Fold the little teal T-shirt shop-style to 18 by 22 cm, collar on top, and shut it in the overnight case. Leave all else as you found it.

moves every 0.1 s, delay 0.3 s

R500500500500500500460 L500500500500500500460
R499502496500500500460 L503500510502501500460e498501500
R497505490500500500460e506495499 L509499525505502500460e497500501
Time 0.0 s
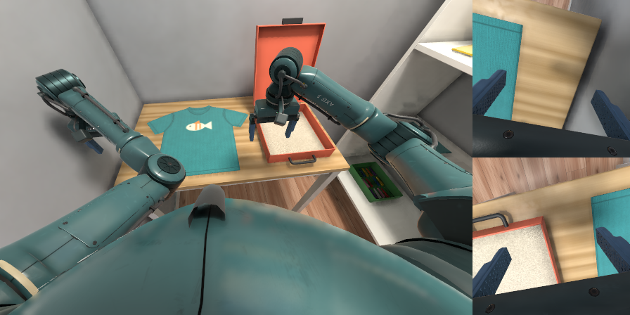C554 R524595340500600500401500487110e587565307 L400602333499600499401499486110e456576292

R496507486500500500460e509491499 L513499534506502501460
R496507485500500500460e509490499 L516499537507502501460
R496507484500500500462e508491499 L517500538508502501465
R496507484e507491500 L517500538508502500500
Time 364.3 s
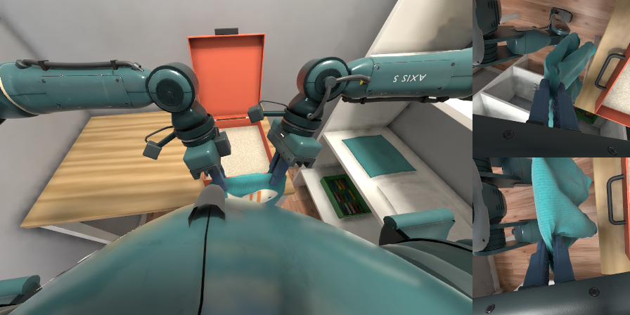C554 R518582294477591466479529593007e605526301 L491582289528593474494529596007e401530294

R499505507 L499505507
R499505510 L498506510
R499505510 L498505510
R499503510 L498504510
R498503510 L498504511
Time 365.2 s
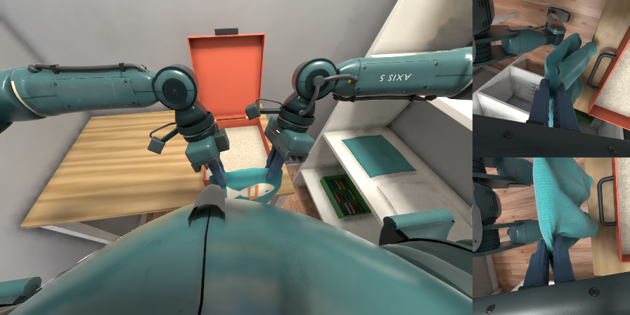C554 R517585301477591466479529593007e603526303 L490585296528593474494529596007e401533294

R498500516 L497500515
R499500517 L497500515
R499501517 L498500516
R498501517 L499500516e504497502
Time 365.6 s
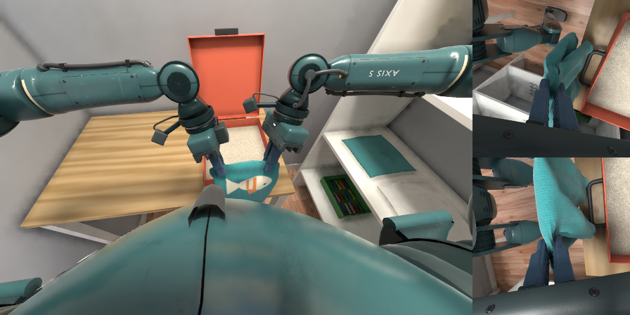C554 R516585306477591466479529593007e601527305 L489585302528593474494529596007e402533295

R498501516 L499501516
R498501515 L498501516
R498502515 L498501516
R498502515e494498504 L498501515
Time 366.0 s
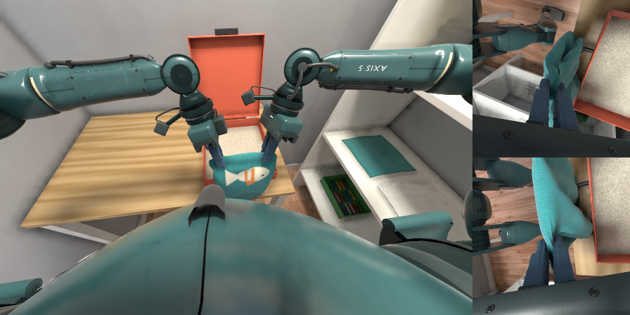C554 R515586313477591466479529593007e599527306 L489585308528593474494529596007e403533295

R498502514 L498502514
R498502514 L498503514
R498503515 L498503515
R498503515 L499503515
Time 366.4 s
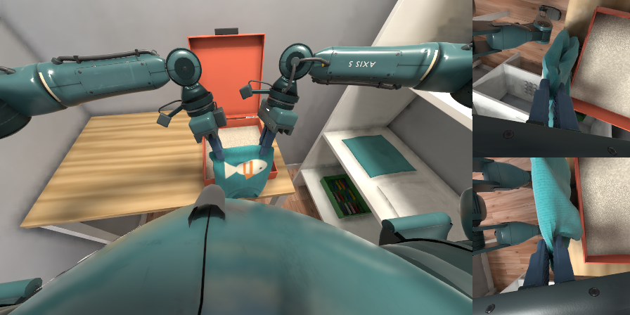C554 R514586319477591466479529593007e596527308 L488586315528593474494529596007e405534296

R498503514 L499503514
R499503514 L498503514
R499504514 L498503514
R498504513 L498503513
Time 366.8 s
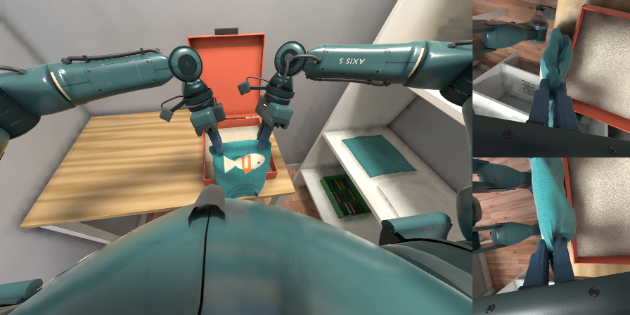C554 R513587325477591466479530593007e593528310 L487587321528593474494529596007e407535297

R499502509 L499502508
hold
R500500500
hold
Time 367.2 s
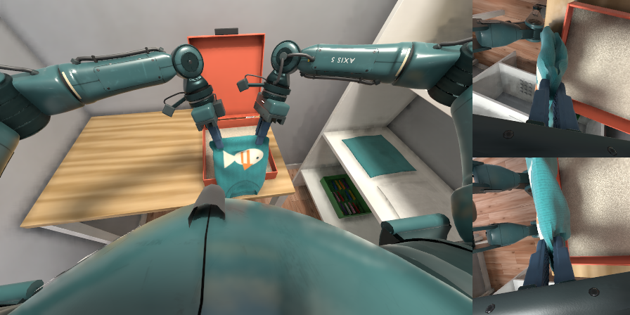C554 R513589331477591466479529593007e590529312 L486588326528593474494529596007e409536298

hold
hold
hold
hold
hold
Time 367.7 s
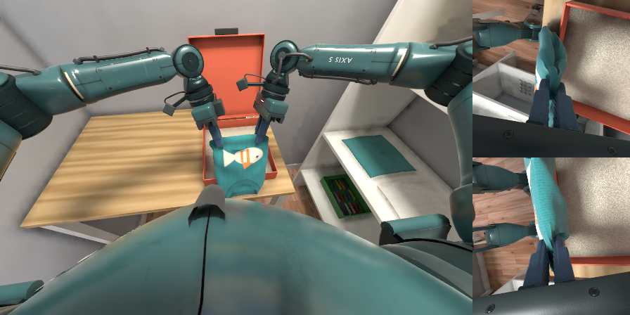C554 R513589331477591466479529593007e590529312 L486588326528593474494529596007e409536298

R499503505 L500503506
R499506511 L499506511
R498508514 L498509514
R498508514 L497509514e507503503
R498509513 L498510513e506502502
R499510513 L498511513
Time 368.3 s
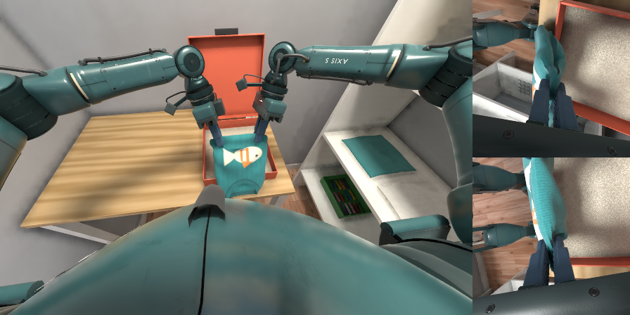C554 R512591335477591466479529593007e588531313 L486590330528593474494529596007e411537299

R498511513 L498511513
R497511514 L497511513
R498513513 L498512513
R498513512501500500500 L498513513
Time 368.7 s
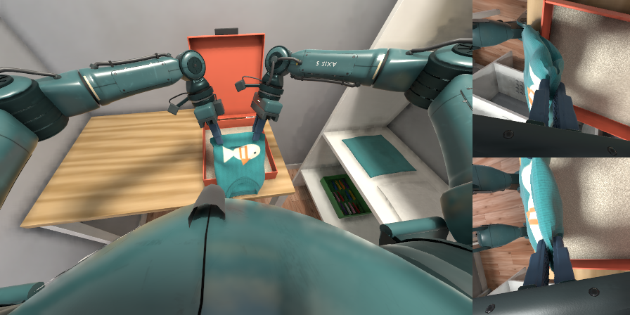C554 R511595340477591466479530593007e585533315 L485595336528593474494529596007e414539300

R499514512502500500500 L499513513501500500500
R498514513502501500500 L499515513502500500500
R498515513503501500500 L499515514503499500500
R498516513503501501500 L499516513503499500500
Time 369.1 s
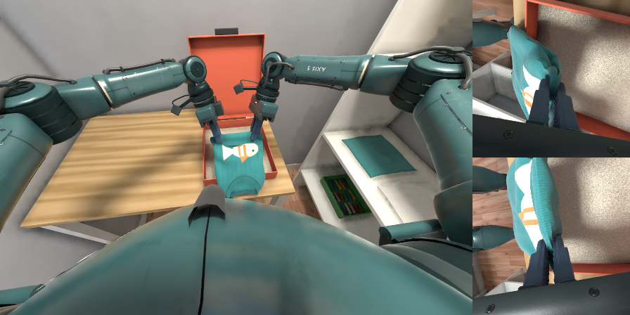C554 R510601346477592467479528594007e581536316 L484601342528593475494528596007e417542301

R499516512503501501500 L499515512503499500500
R499515513503501500500 L498514512504499501500
R499514512503501500500e493503502 L498513512504499501500
R498512511504501501500 L499513511
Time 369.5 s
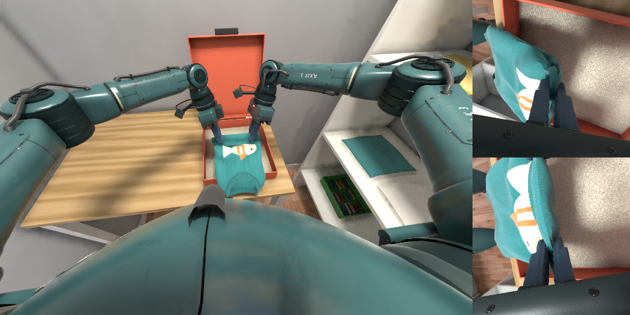C554 R510608351476593471480524595007e578539317 L483607347528594479492524597007e420545302

R499511512504501501500 L499512511503499500500
R499511511503501500500 L499510511504499500500e504500501
R499511511503501500500 L498510510504499500500
R499511511504501500500 L498510510504499501500
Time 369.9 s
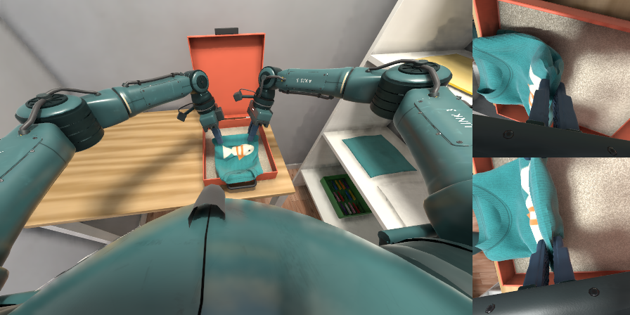C554 R509613356475594476481520596007e575541318 L483612352527595484491519598007e423548302

R499511511504501501500 L499511510504499501500
R499510511504501501500 L499511511504499501500
R498509510505501501500 L498511510504499500500
R498509509505502500500 L498510509504499500500
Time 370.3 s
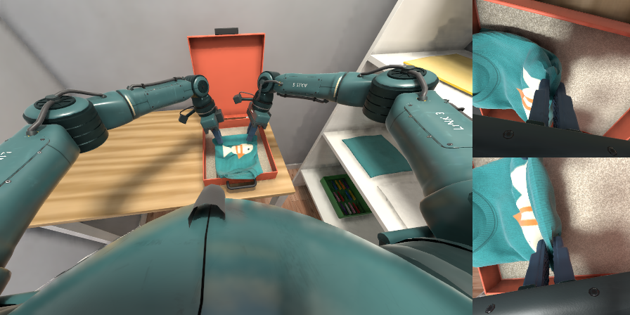C554 R509617361474595481483515597007e573543318 L482616356526596490490514599007e425548302

L499505506
R500502502
hold
L500500500501500500500
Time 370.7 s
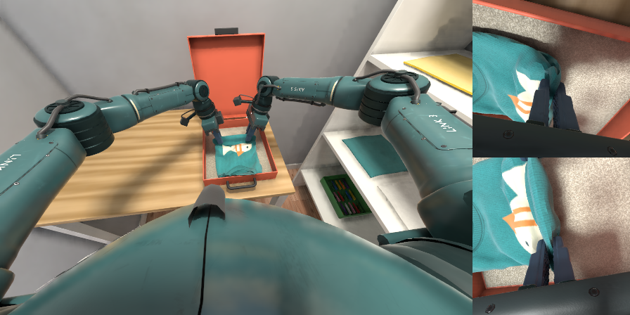C554 R508620364473595486484510598007e572545318 L482620359526596494489510599007e426550302

hold
hold
R499502505502500501500 L499503504502499500500
R499505510504501501500 L499505509504499501500
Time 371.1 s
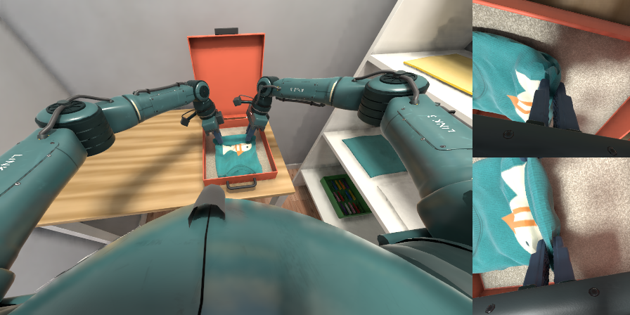C554 R508620364473595486484510598007e572545318 L482620359526596494489509599007e426550302

R499506511505502501500 L498507511505498501500
R500506511506502500500 L499506511505499501500
R500505511506502500500 L498506511505499501500
R499505510505501501500 L499505511506499501500
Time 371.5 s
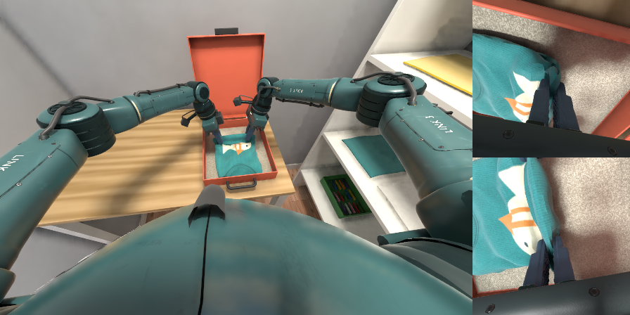C554 R508622367472596491485505599007e572546318 L481621362525597499487504599007e427551302

R499505510505501501500 L500505510506498500500
R499505510506502501500 L500504510506498500500
R499505509506502501500 L499504510505498501500
R500505508505502501500 L499505509505499501500
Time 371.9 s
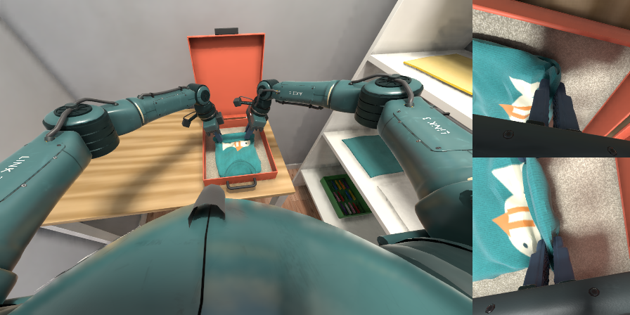C554 R507624372471596500488497599007e571547318 L481624367525597508485496599007e427552302

R500505509505502500500 L500505509506499501500
R499504509505502500500 L499505509506498501500
R498504509506501501500 L499505509506498500500
R499505508506501501500 L499505508505499500500
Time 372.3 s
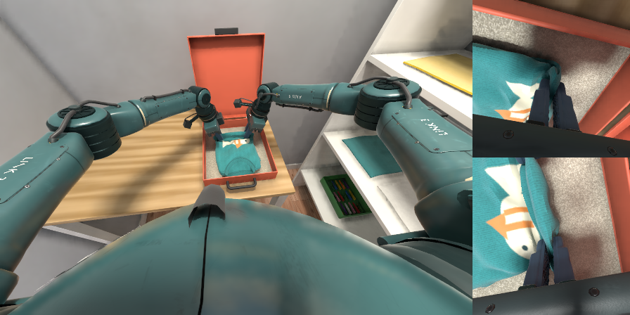C554 R507626375470595507491489599007e571548318 L481626371523596516483488598007e428553302

R500506508505502501500 L499505508505499501500
R500505507505502500500 L500504507505499501500
L500503505504499500500
R500502502
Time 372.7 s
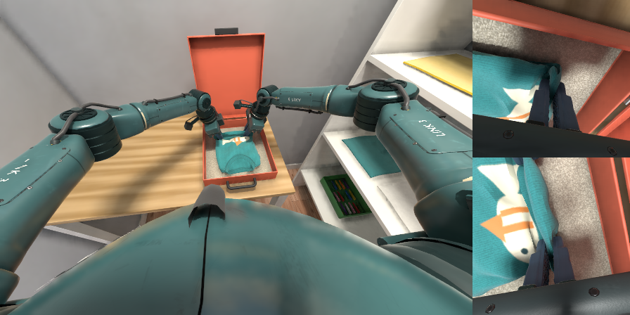C554 R507627378469594514492483598007e571549318 L480628374522595522482482597007e428554302

hold
hold
hold
hold
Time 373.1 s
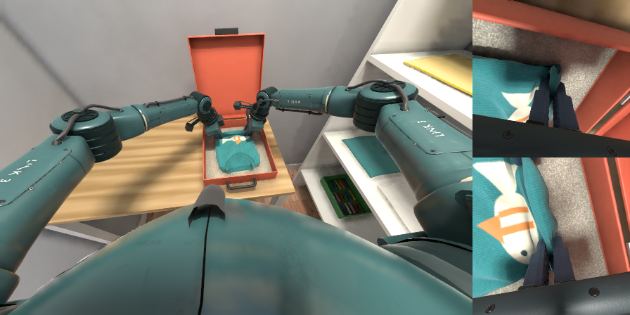C554 R507628380469594517493480598007e571549318 L480628375522594525481479596007e428554302

L499501501
hold
hold
L500501501
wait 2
R500500507500500500528 L498499507500500501529
R500499512 L497498512
R499499510 L498498510
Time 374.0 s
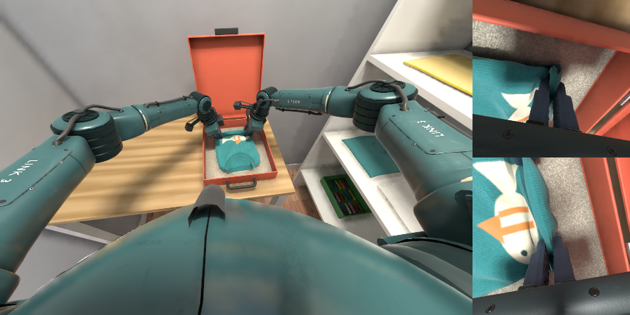C554 R507628380469594517493480598007e571549318 L480628375522594525481479596007e428555302

L499500504500500500500
hold
hold
hold
